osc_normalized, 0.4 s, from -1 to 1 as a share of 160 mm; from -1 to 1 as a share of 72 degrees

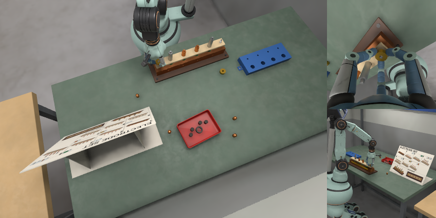R 263 -43 89, -1 10 -100, -92 -39 -3, 25, tips 0 -21 147, 17 10 145, -18 9 147. Base. Camera 716 -91 760, -30 4 -95, 19 98 -2

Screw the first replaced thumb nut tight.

[0.001, -0.002, -0.003, -0.001, 0.020, -0.183, 0.52, 0.000, -0.057, 0.003, 0.048, 0.025, 0.009, -0.059, 0.038, 0.009, 0.000, 0.000, 0.000]
